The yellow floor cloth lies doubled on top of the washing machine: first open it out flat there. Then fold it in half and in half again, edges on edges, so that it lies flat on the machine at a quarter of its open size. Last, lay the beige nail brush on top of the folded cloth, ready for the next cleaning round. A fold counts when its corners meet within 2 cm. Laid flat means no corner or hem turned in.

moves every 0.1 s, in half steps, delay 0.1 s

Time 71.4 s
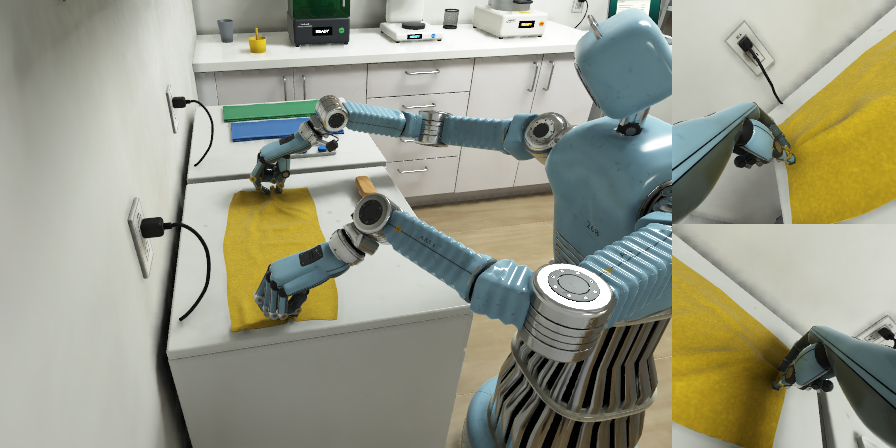C533 R460646515500600500401500484000t518572628i518600628m507568582r491563572l480561563e566619546 L479647402500600500598500517000t518426627i518400628m507433582r491436571l480439563e571602355

Ri500495500 Li500505500
Ri500495500 Li500505500
Ri501495500 L501508498i500505500
Ri501494500 Li500505500
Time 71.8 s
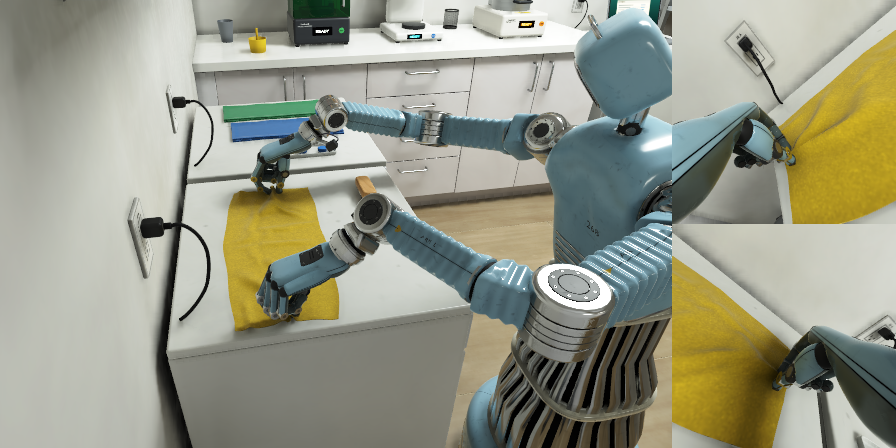C533 R460646515500600500401500484000t518572628i518596628m507568582r491563572l480561563e566618546 L479647402500600500598500517000t518427627i518405628m507432582r491436571l480439563e571602355

Li500505500
Rt499501500i500499499 Lt499495499i501503499
Rt499511497i501493497m500500498r500500498l500500498 Lt499487496i502510496m500500497r500501498l500500497
Rt500516495i502486495m501499496r500499496l501500496 Lt500482494i503516494m500501496r500500496l501500496
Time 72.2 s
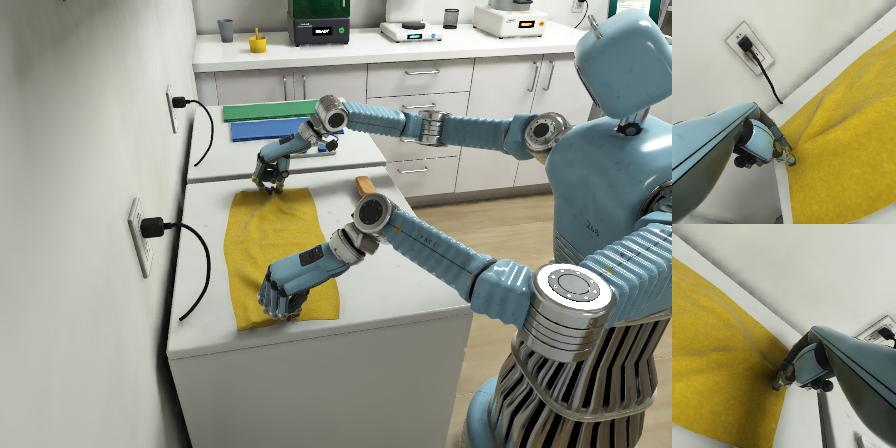C533 R461646515500600500401500484000t518574627i519592627m507569581r491563571l480561563e566619546 L480647402500600500598500517000t518425627i519408627m507431581r491437570l479439562e571603355

Rt500519493i503483494 Lt500483494i503516494r500500496
Rm500499496r500500496l501500496 Lm501501496r500500496l501500497
Rr500500496l501500497 Lm501501496r499500496l501500497
R499510502m500499496r500500496l501500497 Lr499500496l500500497
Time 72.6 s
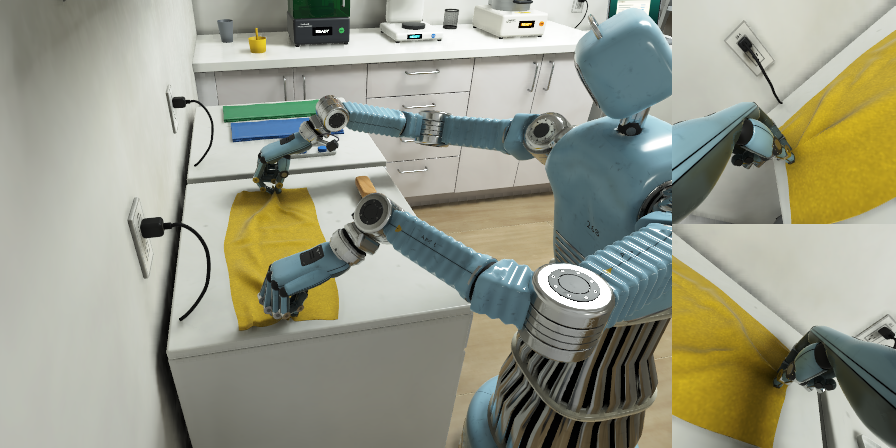C533 R461647515500600500401500484000t518576627i518591626m507570580r491562566l480561558e566619546 L480647403500600500598500517000t518424627i518408627m507430580r491437565l480439557e571602355

Rm500499496r499500496l500500497 Lm500501496r499500496l500500497
Rr499500496l500500497 Lr500500496l500500497
Rm500499496r499500496l500500497 Lr500500496l500500497
Rl500501497 Lm501501496r500499497l500499497
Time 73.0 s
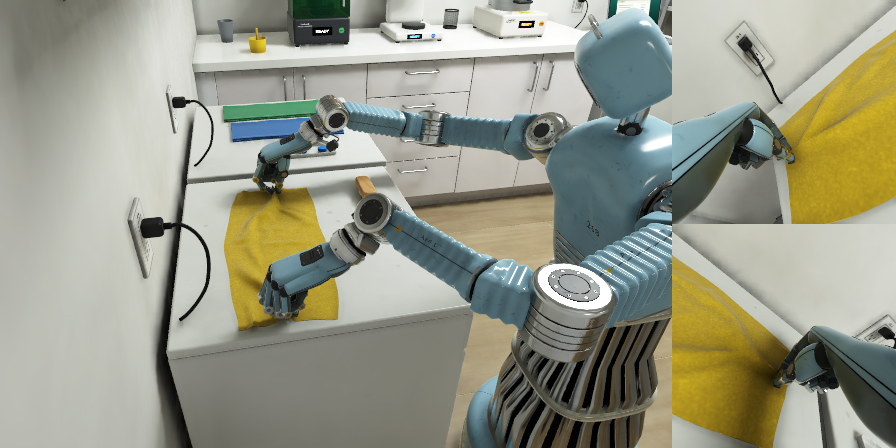C533 R461647515500600500401500484000t518576627i518591626m507571579r490562561l479561554e566619546 L480647402500600500598500517000t518424627i518408627m507430580r491437560l479439553e571602355

Rr500501498
Rm500499496r500502498l500501498 Lr499498499
Lr499498499
Rr499502499
Rm500499496r499502499 Ll501500499
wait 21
Rm501499496
hold
hold
Rm500499496
hold
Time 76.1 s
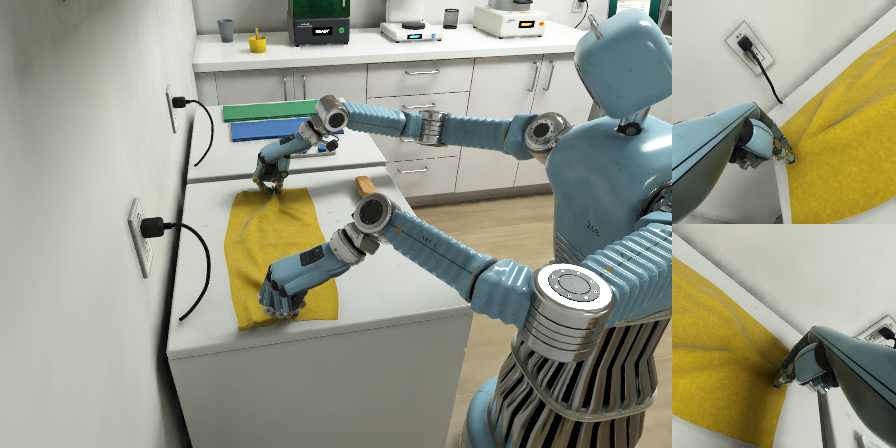C533 R461647515500600500401500484000t517576627i519591626m507572576r490565558l478563551e566619546 L480647402500600500598500517000t518424627i519408627m507430580r490435558l478438551e571602355

hold
Rm500499496
Rm500499496
Rm500499496
Rm500499496
Rm500499496
R502508501t500515494i503485495m500499496 L501506498t500485494
R512486504t500513495i502488496 L512484501t499487495i502513496
R527458507t500512495i502489496m500499496 L528456505t499489495i502512496
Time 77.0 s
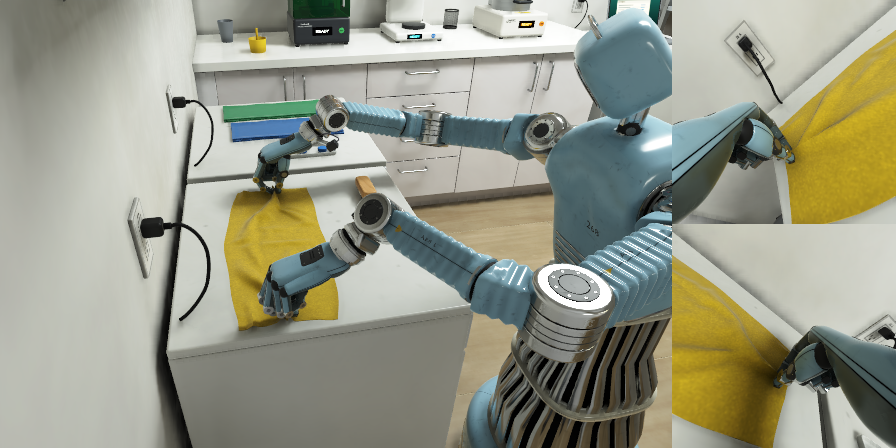C533 R461646515501600500401501484000t517576627i518591626m507572572r490565558l478563551e567618547 L480646402500600500598500518000t518424627i518408627m507430580r490435558l478438551e572602354

R540430509t500511496i502490497 L540430509t499489496i502510497
R546424510t500510496i502491497 L548424509t499490496
R552434512m500499498 L554434510i501509497m500501496e515456486
R561444513i501492498 L560442512t499491496
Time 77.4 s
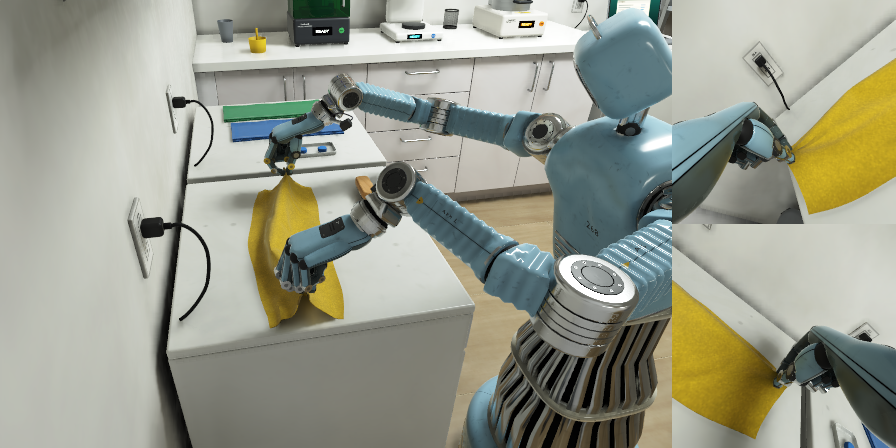C533 R471631517500600500401500484000t517576627i519591626m507571569r490565558l478563551e573610553 L490631404499600500598501518000t518424627i519408626m507430580r490435558l478438551e575594351

R573454517m500499498 L570454515i501508498
R580466519t500509497i501493498m500498498 L578468518t499491497
R581476517 L581478517
R580482514m500498498 L581482517m501501496
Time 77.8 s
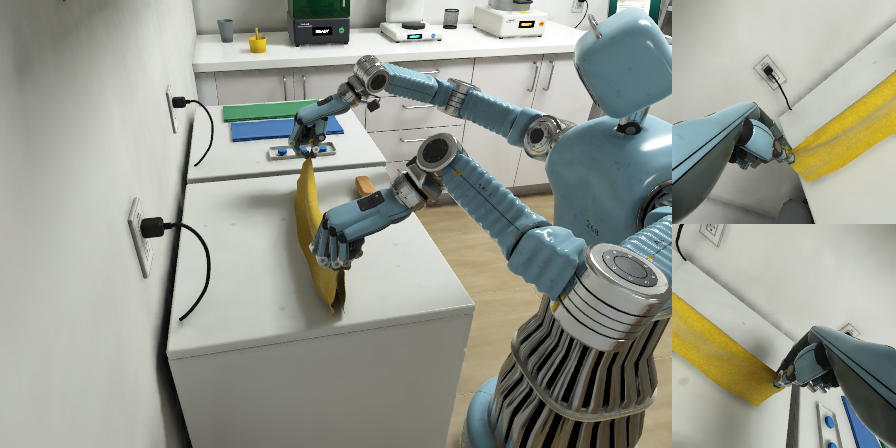C533 R488623521500600500401500484000t517576627i519591626m507570569r490565558l478563551e588601562 L507623408499600500598501518000t518424627i519408627m507430579r490435558l478438551e579589347

R571488513t499509497 L572486516e511480491
R560490512 L560490512e509480494
R535494510m501498498 L536494508
R514496505
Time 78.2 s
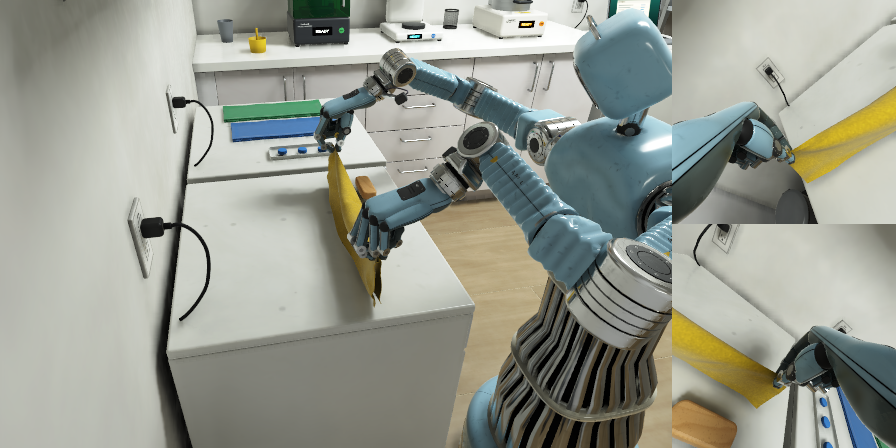C533 R500621523500600500401500484000t517576627i519591626m507570568r490565558l478563551e597605566 L520620411499600500598501518000t518424627i519408627m507430579r490435558l478438551e581586345

L501500498
R500500500
hold
hold
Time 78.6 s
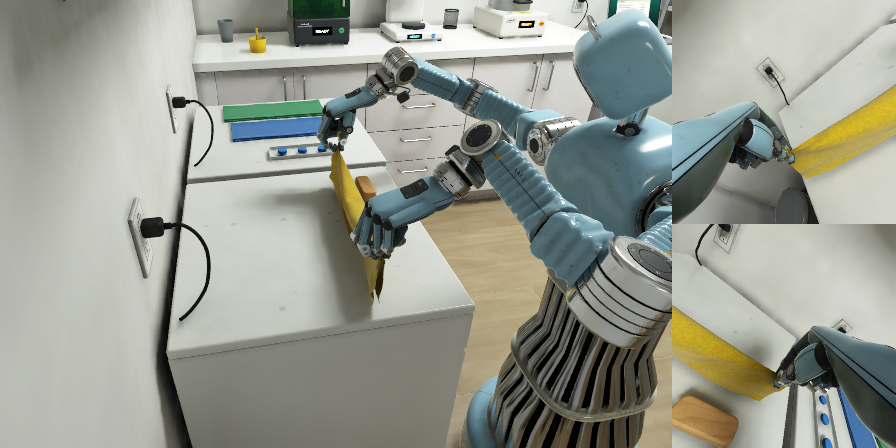C533 R501621523501600500401501484000t517576627i519591626m507570568r490565558l478563551e597605566 L520620411500600500598500518000t518424627i519408627m507430579r490435558l478438551e581586345

hold
hold
hold
hold
